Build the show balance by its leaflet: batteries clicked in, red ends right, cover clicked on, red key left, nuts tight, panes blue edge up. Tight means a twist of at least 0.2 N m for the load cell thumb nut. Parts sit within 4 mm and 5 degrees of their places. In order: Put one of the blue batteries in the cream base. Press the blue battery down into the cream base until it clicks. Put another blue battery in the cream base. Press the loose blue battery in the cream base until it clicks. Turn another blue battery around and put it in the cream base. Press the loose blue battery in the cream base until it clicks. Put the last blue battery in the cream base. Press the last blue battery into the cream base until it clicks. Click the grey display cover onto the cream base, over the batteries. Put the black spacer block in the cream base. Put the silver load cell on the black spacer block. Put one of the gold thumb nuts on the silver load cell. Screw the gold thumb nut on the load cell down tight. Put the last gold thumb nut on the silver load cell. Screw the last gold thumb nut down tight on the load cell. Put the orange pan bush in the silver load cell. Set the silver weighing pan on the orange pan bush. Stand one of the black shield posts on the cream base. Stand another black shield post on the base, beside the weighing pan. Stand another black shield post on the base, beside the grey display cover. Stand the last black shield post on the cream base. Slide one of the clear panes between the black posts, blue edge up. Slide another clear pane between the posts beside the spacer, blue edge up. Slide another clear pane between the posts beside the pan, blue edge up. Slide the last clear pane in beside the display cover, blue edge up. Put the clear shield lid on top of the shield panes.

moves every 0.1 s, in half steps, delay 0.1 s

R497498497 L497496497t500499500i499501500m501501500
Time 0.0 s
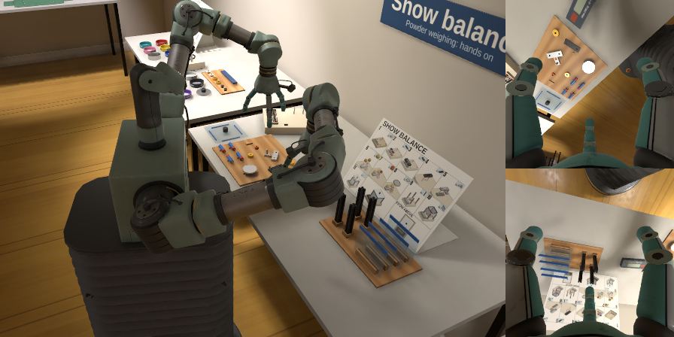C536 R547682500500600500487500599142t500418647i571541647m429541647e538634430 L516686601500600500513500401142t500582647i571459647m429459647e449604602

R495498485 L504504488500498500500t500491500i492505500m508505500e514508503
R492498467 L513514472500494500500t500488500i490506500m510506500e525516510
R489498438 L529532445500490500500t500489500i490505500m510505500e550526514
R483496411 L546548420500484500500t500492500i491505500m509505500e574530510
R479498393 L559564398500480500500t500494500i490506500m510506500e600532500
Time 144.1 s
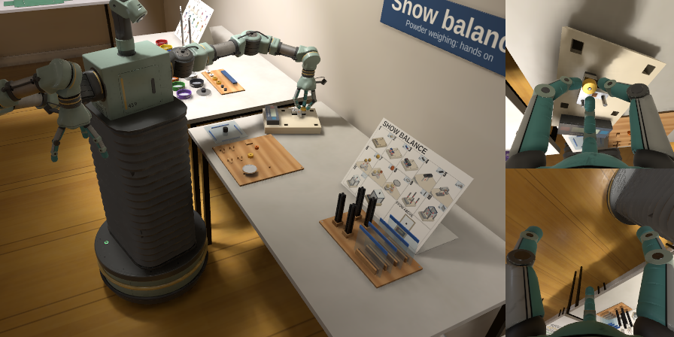C536 R375682528500600500576500565142t500418647i571541647m429541647e308645523 L565739721496600492588500453029t500523646i519489647m480489647e498668733

L498498501506364511500
L497496499505362509500
L496496501506362511500
L496496501506364511500
L498496501506364511500
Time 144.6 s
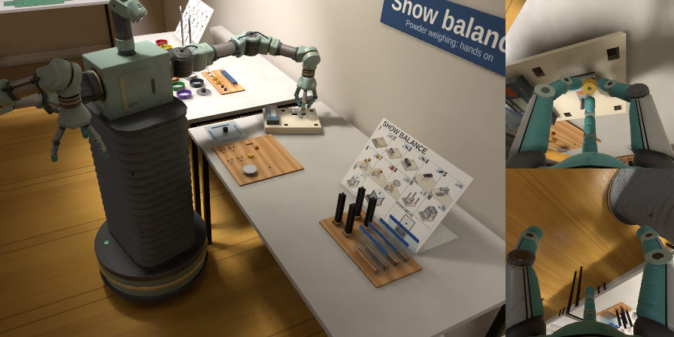C536 R375682528500600500576500565142t500418647i571541647m429541647e308644523 L565739721496600492586507550029t500523646i519489647m480489647e498668733

L497498499505364509500
L497496499505364509500
L497496499505364509500
L498496501504364511500
L498498501504364511500
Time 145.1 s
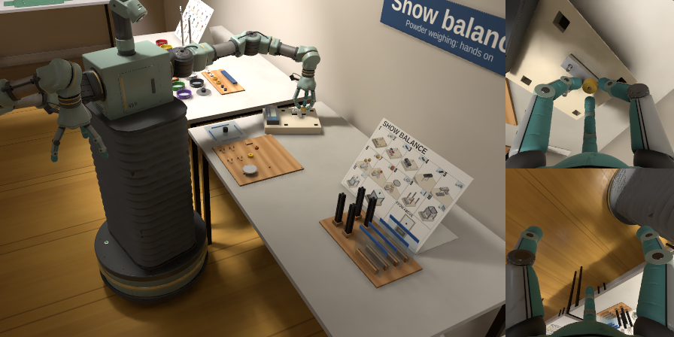C536 R375682528500600500576500565142t500418647i571541647m429541647e308644523 L565739721496600492503508600029t500523646i519489647m480489647e498668733

L498498501506362511500e501508497
L497496499506362511500
L496498499506364511500
L496500501506364511500
L496506501505374509500
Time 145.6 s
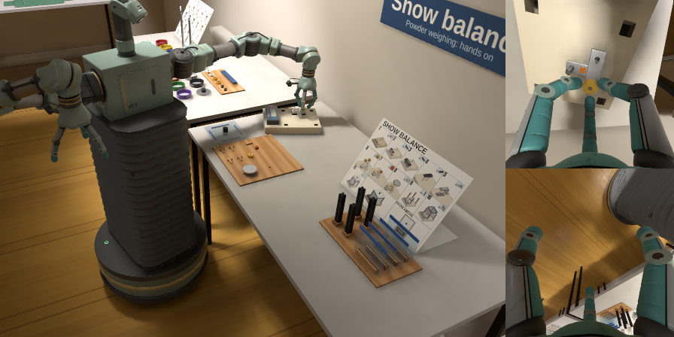C536 R375682528500600500576500565142t500418647i571541647m429541647e309645523 L565739721496600492417501555029t500523646i519489647m480489647e498669733

L498508501505392507500
L497506499502424506500t500496500i496502500m504502500
L497502499501458504500
Lt500496500i496502500m504502500
Lt500499500i499501500m501501500
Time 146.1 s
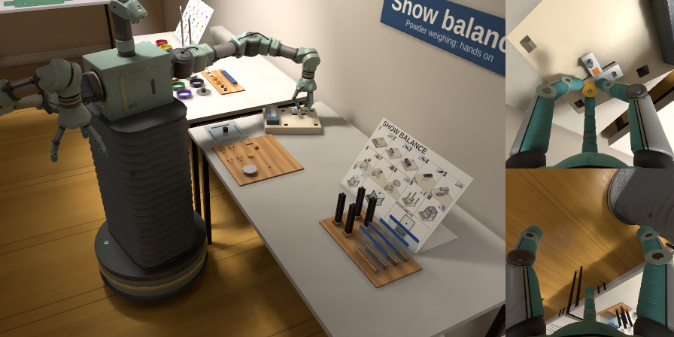C536 R375682528500600500576500565142t500418647i571541647m429541647e309645523 L565741721496600492400495496023t500520646i517490647m483490647e499669733

Lt500497498i495503497m505503497
Lt500494497i491505495m508505495
L498498501499516498500m508504496
L498496501498544494500i493504497m507504497
L496496501495578493500
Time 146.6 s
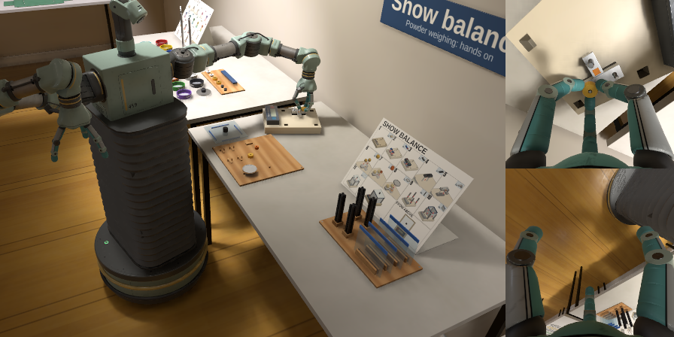C536 R375682528500600500576500565142t500418647i571541647m429541647e309645523 L565741721496600492400496504020t500519646i515491646m484492646e499669733

L496496501495606491500m507503497
L498496501495624491500
L498496501494632489500
L498496501494636489500
L498496501494636489500
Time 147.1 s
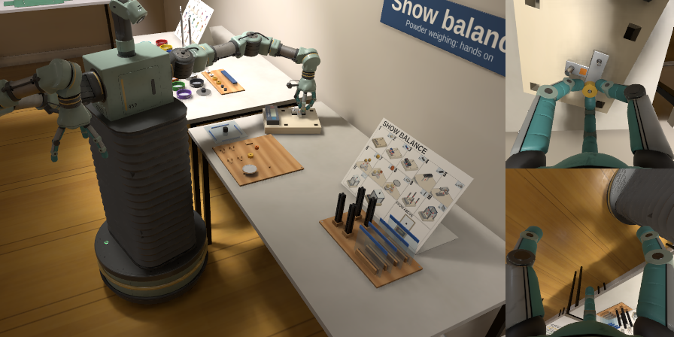C536 R375682528500600500576500565142t500418647i571541647m429541647e308645523 L565741721496600492439504579020t500518646i516491646m484492646e499669733

L498496501496636489500i493506496
L498496501493636487500
Re501500497 L498496501493636487500e498506501
L498496501494636489500
L498496501494638489500
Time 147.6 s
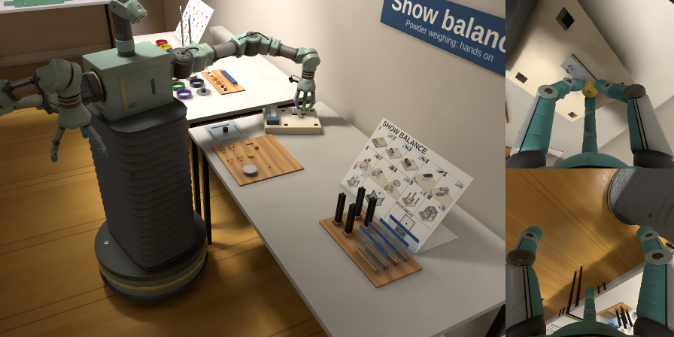C536 R375682528500600500576500565142t500418647i571541647m429541647e309645523 L565741721496600492534509594020t500518645i516491646m484491646e499669733

L498496501494640489500
L498496501494638489500
L498496501493636487500t500497499m508502497
L498496501493636487500
L498496501493636487500
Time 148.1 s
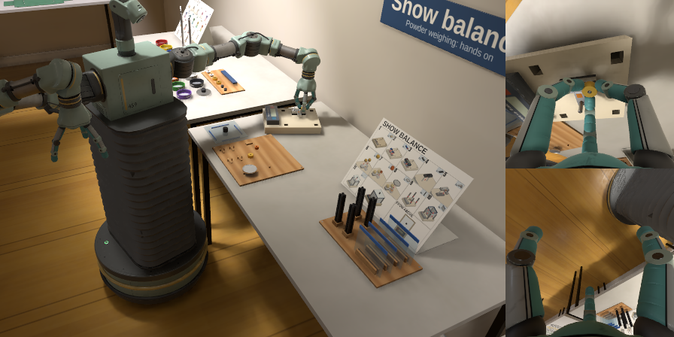C536 R375682528500600500576500565142t500418647i571541647m429541647e309645523 L565741721496600492598506519020t500518645i515491646m484491646e499669733

L497496499494636489500
L497496499494636489500
L497496499494638489500
L498496501494638489500
L498496501494636489500
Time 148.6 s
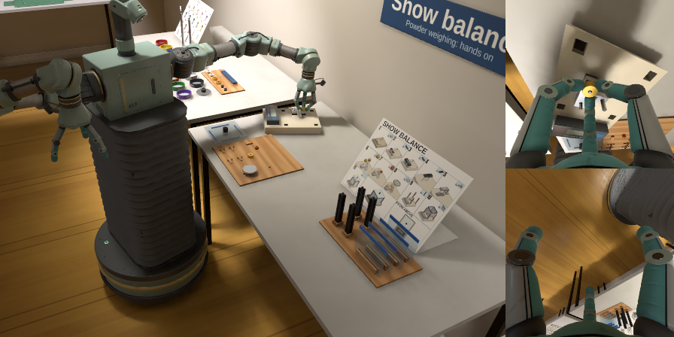C536 R375682528500600500576500565142t500418647i571541647m429541647e309645523 L565741721496600492568497427020t500518646i515491646m484491646e499668733

L498496501494636489500
Re501500497 L497496499494636489500e500506500
L497496499494636489500
L497496499494638489500
L497496499494640489500
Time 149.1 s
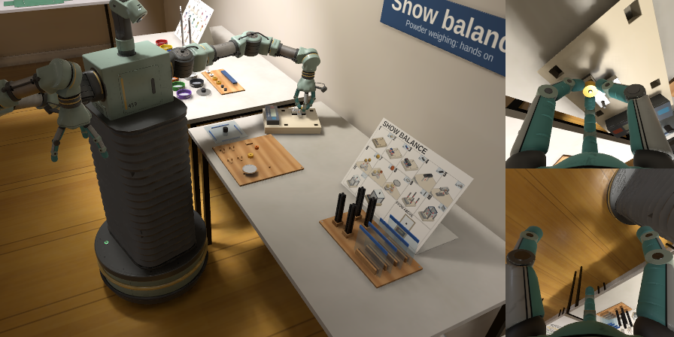C536 R375682528500600500576500565142t500418647i571541647m429541647e309645523 L565741721496600493475492404020t500519646i515492646m484491646e499669733

L498496501494628489500
L498496501495608491500
L498496501495576493500
L498496501497542497500
hold
